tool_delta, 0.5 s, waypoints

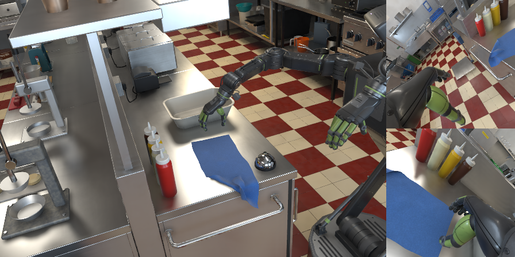R -5 832 1369, -1 100 0, -97 -1 -26, 70, tips 15 4 124, 21 89 126, 4 89 125, -13 90 121, -27 89 109. L 380 605 859, 0 100 0, 95 0 31, 96, tips 15 12 123, 21 -106 124, 4 -106 125, -13 -107 122, -28 -104 102. Camera 1836, -6 52 85, 99 12 0

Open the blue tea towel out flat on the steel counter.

R502498572499500507501t500500500i500500500m500500500r500500500l500502499 L500500500
